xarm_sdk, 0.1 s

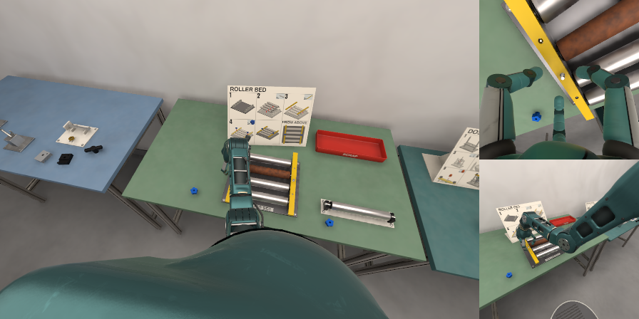R 536 228 88, 0 -2 -100, -77 -64 1, 60, tips 0 -38 152, 34 19 152, -33 19 152. Base. Camera 96 27 861, 52 21 -83, 37 -93 0
arm.set_servo_cartesian([535.7, 228.5, 87.5, 179.6, -0.8, -50.3])
arm.set_gripper_position(345)
arm.move_thumb(0.0, -37.7, 152.2)
arm.move_index(33.5, 19.4, 152.2)
arm.move_middle(-33.3, 19.2, 152.2)
base.move(0.0, 0.0, 0.0)

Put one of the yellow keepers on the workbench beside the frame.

arm.set_servo_cartesian([535.8, 228.6, 76.2, 179.7, -0.8, -50.2])
arm.set_gripper_position(231)
arm.move_thumb(0.0, -26.7, 152.2)
arm.move_index(23.4, 13.3, 152.2)
arm.move_middle(-23.1, 13.1, 152.2)
